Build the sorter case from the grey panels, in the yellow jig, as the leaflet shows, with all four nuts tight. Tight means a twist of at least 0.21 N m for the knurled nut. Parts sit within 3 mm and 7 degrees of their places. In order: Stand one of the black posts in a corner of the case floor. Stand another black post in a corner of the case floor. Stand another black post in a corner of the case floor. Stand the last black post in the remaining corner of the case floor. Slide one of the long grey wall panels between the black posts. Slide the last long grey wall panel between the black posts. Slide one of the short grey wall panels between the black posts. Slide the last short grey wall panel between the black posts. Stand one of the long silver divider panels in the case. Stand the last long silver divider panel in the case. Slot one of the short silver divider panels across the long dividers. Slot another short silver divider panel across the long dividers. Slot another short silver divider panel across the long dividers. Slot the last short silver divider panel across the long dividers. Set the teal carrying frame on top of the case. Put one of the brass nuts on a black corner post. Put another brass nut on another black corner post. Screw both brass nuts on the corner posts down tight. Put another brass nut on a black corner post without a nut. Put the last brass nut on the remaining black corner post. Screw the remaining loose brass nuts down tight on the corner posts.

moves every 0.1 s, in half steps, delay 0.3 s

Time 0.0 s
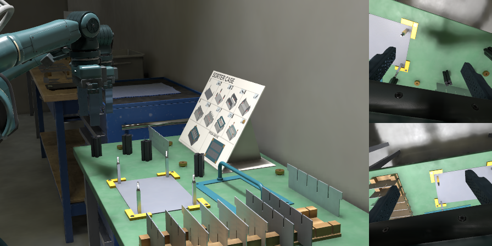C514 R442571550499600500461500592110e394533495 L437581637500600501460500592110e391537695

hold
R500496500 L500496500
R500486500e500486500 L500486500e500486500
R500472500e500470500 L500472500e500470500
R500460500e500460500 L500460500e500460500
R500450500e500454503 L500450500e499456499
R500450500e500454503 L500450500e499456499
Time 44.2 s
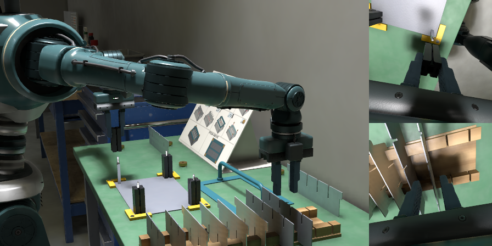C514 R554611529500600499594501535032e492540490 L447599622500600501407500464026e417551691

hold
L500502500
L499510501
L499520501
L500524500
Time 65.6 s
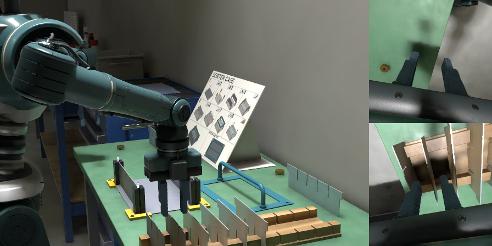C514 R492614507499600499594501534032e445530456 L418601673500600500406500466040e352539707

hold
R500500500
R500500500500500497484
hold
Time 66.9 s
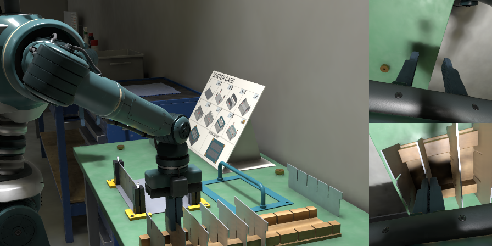C514 R492619507499600499594501535001e448530457 L418601673500600500406500466040e352539707

R489468539500464500500
R491476541500462500500
R493480544500464500500
R495482545500464500500
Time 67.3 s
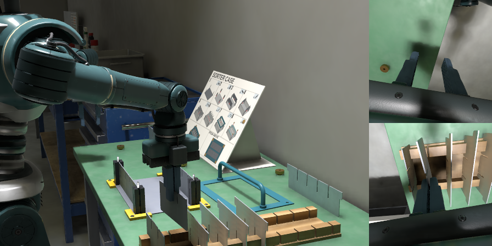C514 R491605512500600499587501549001e445530456 L418601673500600500406500466040e352538707

R496482547500464500500
R496484549501464501500
R497488551501464501500
R497490551500464500500
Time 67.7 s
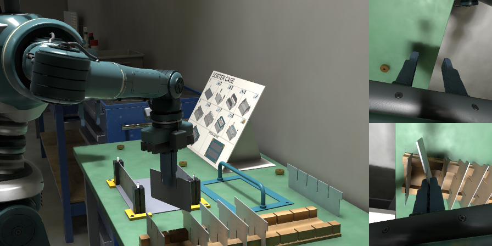C514 R489600522500600499570500571001e451531458 L418601673500600500406500466040e352538707

R497490554500464500500
R496492555500464500500
R496494555500464500500
R496496555500464500500
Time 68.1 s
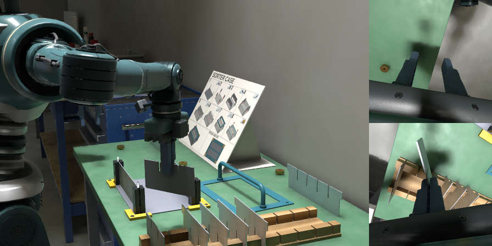C514 R488598531499600500551500586001e462532463 L418601673500600500406500466040e352538707

R496496555500464500500
R496498552500464500500
R496500552500464500500e548504548
R494504554500464500500e547500549
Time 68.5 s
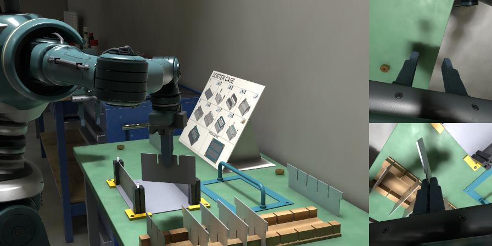C514 R487596545500600499522501598001e475535471 L418601673500600500406500466040e352538707

R494506554501464499500
R496510552501464499500
R495514548500466500500
R494514541501472501500
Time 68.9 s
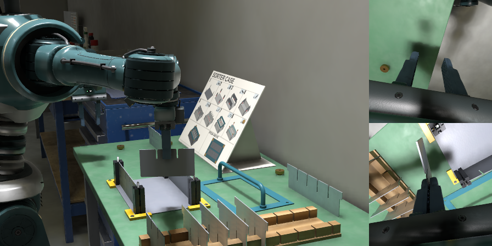C514 R486596555500600499498501600001e485536482 L418602673500600500406500466040e352539707

R497510530500480500500
R498504515500490500500
hold
hold
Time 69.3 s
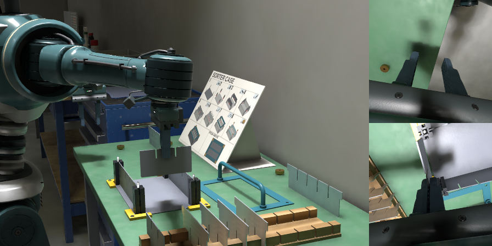C514 R485599566500600499472501596001e493538492 L418601673500600500406500466040e352539707

hold
R500516500
R500530500
R499528499
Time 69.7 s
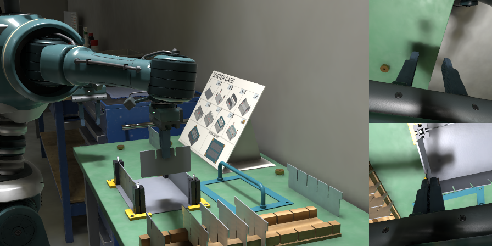C514 R485600569500600500466500594001e494538494 L418601673500600500406500466040e352539707

R499520499
R500520500
R500522500
R500528500
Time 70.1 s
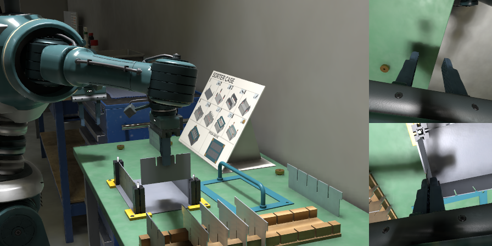C514 R485605568500600500466500594001e494540494 L418601673500600500406500466040e352539707

R500536500
R500540500
R500540500
R500538500
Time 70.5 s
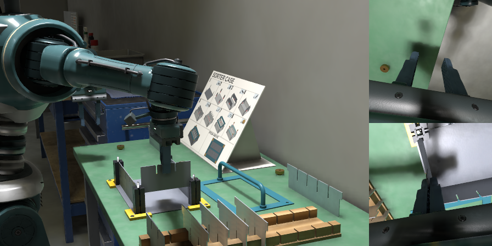C514 R485611568500600500466500594001e494542495 L418601673500600500406500466040e352539707

R501536499
R500528500
R500518500
hold
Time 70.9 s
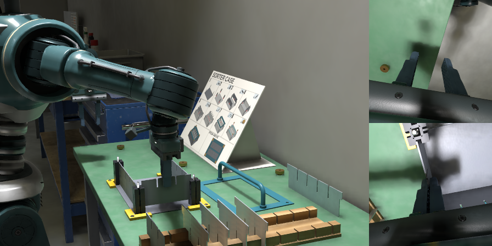C514 R485620568500600500466500594001e494546496 L418601673500600500406500466040e352539707

hold
R500502500500498500514
Re503494503
R500502500500500500500
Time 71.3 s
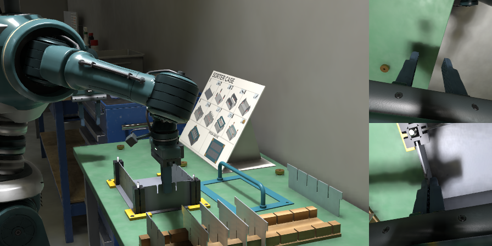C514 R485623568500600500466500594001e494548496 L418601673500600500406500466040e352539707

hold
R499494499
R499464499
R500436497500502500517
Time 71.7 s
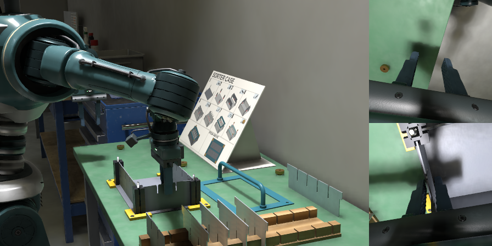C514 R485623568500600500465500594015e494547497 L418601673500600500406500466040e352539707

R499442484500512500500
R497462470500522500500
R497484457500530500500
R498496450500534500500
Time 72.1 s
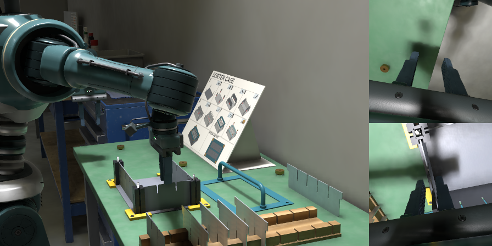C514 R485614568500600500467500594023e494544495 L418601673500600500406500466040e352539707

R497502449500536500500
R497502449500536500500
R496500447500538500500
R496498447499536501500
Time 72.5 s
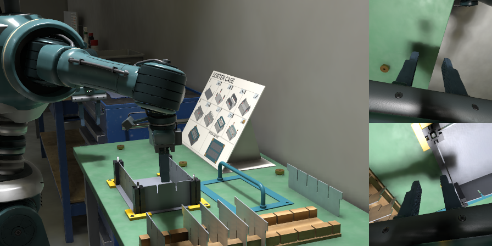C514 R484611558500600500490500599032e488541486 L418601673500600500406500466040e352539707

R497496449499536501500
R497496449500536500500
R497496449500536500500
R496496447500538500500
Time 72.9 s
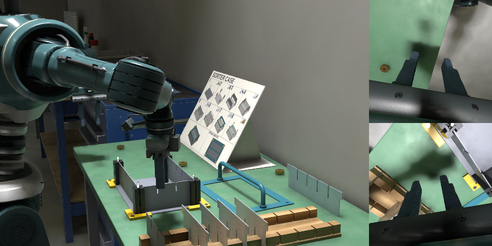C514 R483611547500600500518500598032e479539475 L418601673500600500406500466040e352539707

R496496447500538500500
R497498446500536500500
R499500448500536500500
R497502446499536501500
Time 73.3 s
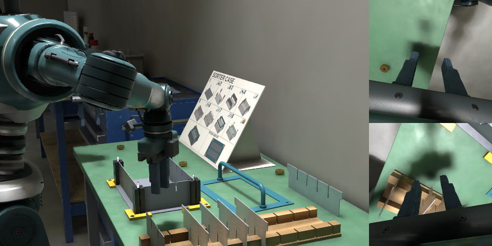C514 R483610535500600500545500589032e468535466 L418601673500600500406500466040e352539707

R497502446499536501500
R497500446500536500500e439490480
R497500446500536500500
R499500448500536500500
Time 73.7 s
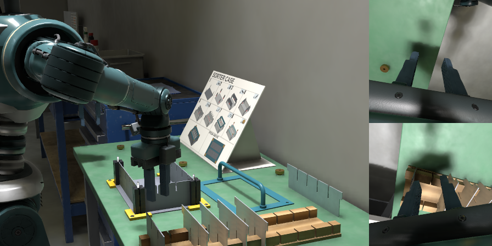C514 R482610525499600500565501576032e455530460 L418601673500600500406500466040e352539707

R497502446500536500500
R499502448500536500500
R498500459500528500500
R497500470500520500500
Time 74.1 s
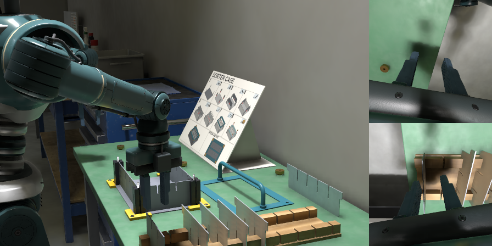C514 R482610512499600500585501552032e442527456 L418601673500600500406500466040e352539707

R499500484500510500500
hold
hold
hold
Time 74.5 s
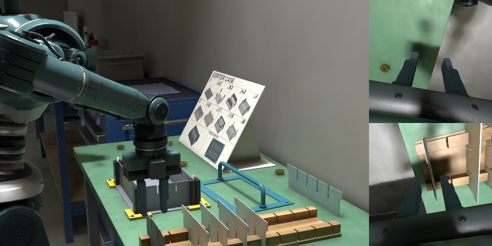C514 R481610504499600500594501535032e434525455 L418601673500600500406500466040e352539707

R501524501
R501548501497500500483
R500554500
R500546500500500500500e523514501
R500526500e511510501
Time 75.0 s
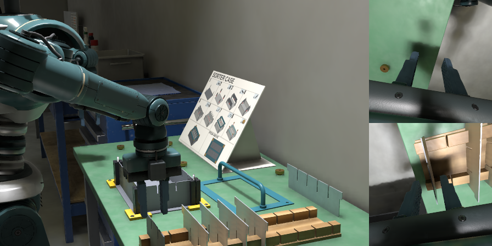C514 R481612504499600500594501535032e434525455 L418601673500600500406500466040e352539707

R500508500
hold
R500498500500500500485
hold
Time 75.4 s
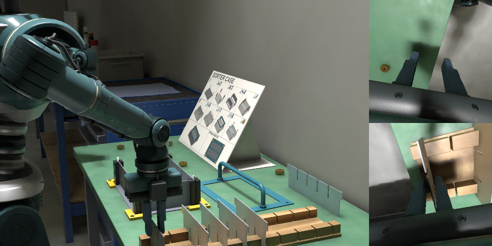C514 R481622504499600499594501535015e440527455 L418601673500600500406500466040e352539707

R500500500
hold
hold
hold
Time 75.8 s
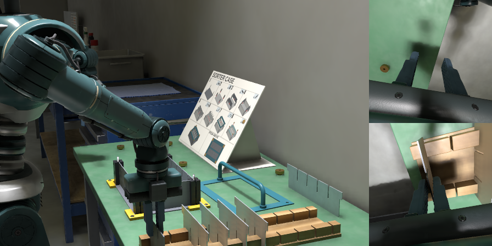C514 R481622504499600499594501535010e440527455 L418601673500600500406500466040e352539707

R500462500
R501428504
R504424529500490500500
R510440556500480500500
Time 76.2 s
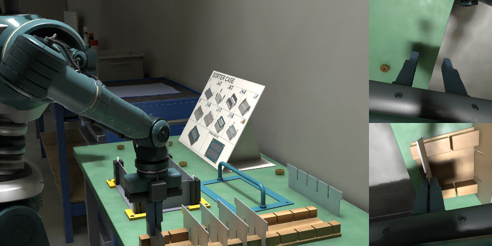C514 R481621504499600499594501535001e440527455 L418601673500600500406500466040e352539707

R514454581500472500500
R513466598500468500500
R510472604500464500500
R507476601501462501500
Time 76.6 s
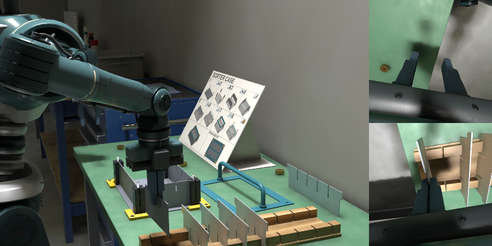C514 R483606512499600499590501544001e438526455 L418601673500600500406500466040e352539707

R500480599501462501500
R495484596500464500500
R487488593501462499500e594518569
R480490588501462499500
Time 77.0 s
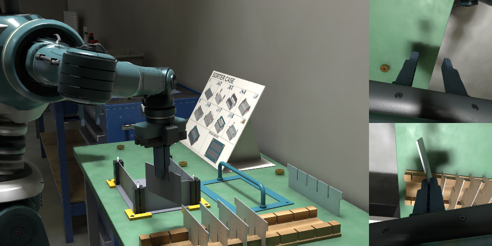C514 R485600534499600499575501567001e460532462 L418601673500600500406500466040e352539707

R474494588500462500500
R471498591500462500500
R469502595501464501500
R468504596501464501500
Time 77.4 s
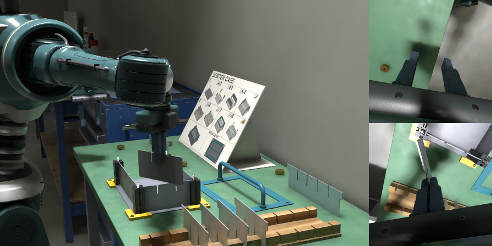C514 R481598554500600499552501585001e481536477 L418601673500600500406500466040e352539707

R468504599500462500500
R470504602500462500500e540508623
R476504602500464500500e528500620
R479500602503462500500e514502617
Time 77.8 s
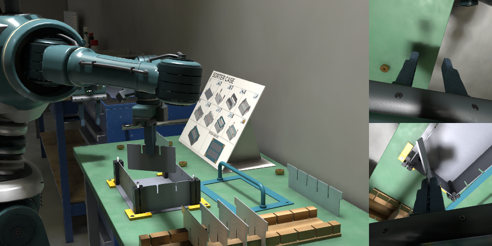C514 R475598575500600499526501596001e497541500 L418601673500600500406500466040e352539707

R482498602503462500500
R486498604501462499500
R487500606500464500500
R486500604500466500500
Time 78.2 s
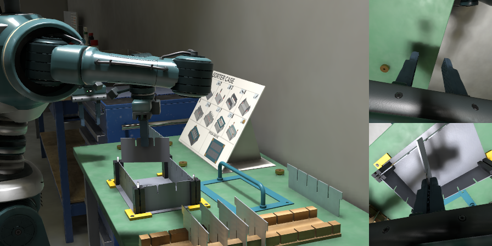C514 R469599597500600499498501600001e503542527 L418601673500600500406500466040e352539707

R486502583503472500500
R487504557503480500500
R494504529501490499500
hold
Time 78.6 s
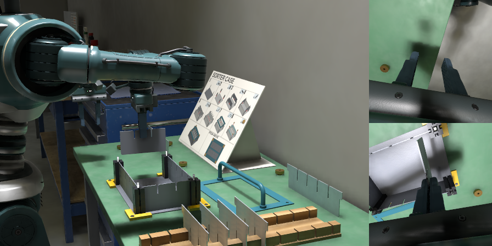C514 R466599620500600499472501596001e501542551 L418601673500600500406500466040e352539707

hold
hold
hold
R500514500
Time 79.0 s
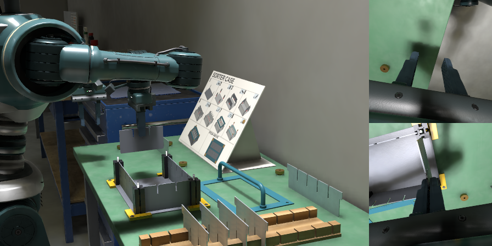C514 R465600625501600499465501594001e498543558 L418601673500600500406500466040e352539707

R500528500
R500528500
R500520500
R500518500
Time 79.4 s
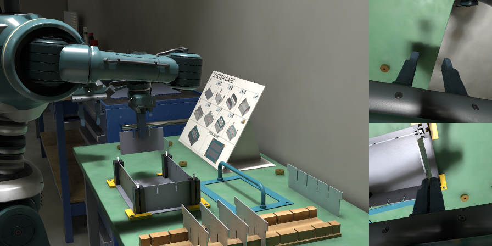C514 R465602625501600499466501594001e498543558 L418601673500600500406500466040e352539707

R500520500
R500528500
R500538500
R500542500
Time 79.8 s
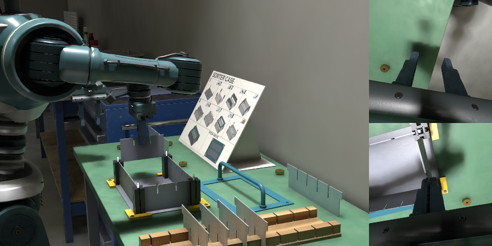C514 R465607625501600500466501594001e498546558 L418601673500600500406500466040e352539707

R500540500
R500540500
R500536500
R500528500
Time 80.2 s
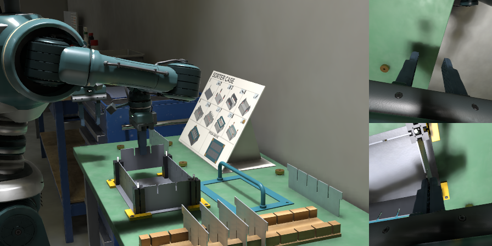C514 R465615625501600500466501594001e497550558 L418601673500600500406500466040e352539707

R500518500
hold
hold
R501502499500500500514
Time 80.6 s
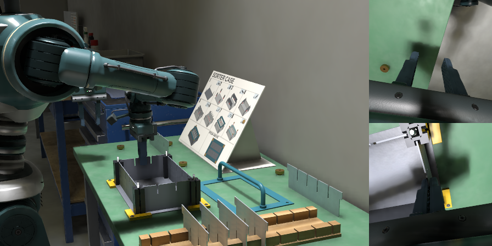C514 R465623625501600499465501594001e496554558 L418601673500600500406500466040e352539707

hold
hold
R500500500
R500494500
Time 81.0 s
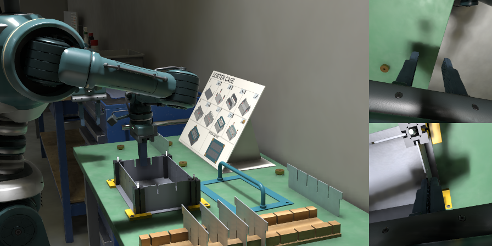C514 R465623625501600500465501594007e496554558 L418601673500600500406500466040e352539707

R499464499
R500434500
R499422501501502501500
R499430501501506501500
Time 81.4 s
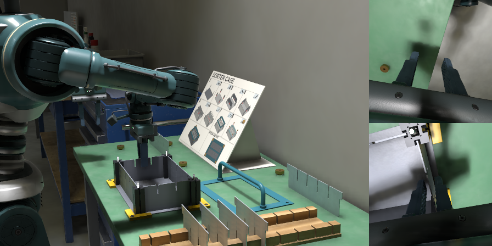C514 R465623625501600500465501594015e496554558 L418601673500600500406500466040e352539707

R500464500499510501500
R500500500499512501500
R500510500
hold
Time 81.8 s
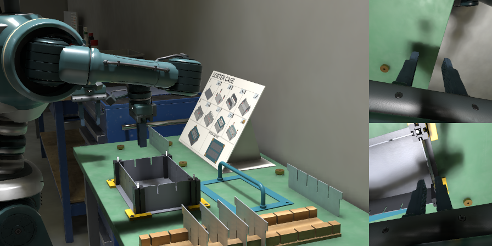C514 R465607625500600501468500595015e498547557 L418601673500600500406500466040e352539707

hold
B500499501
B504495511
B510488528
B517481544
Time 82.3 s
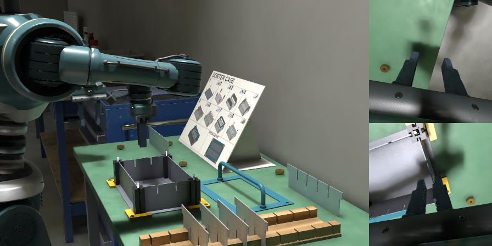C514 R465608625500600500473500596015e498547557 L418601673500600500406500466040e352539707

B519478550
B518479547
B512485533
B505494515
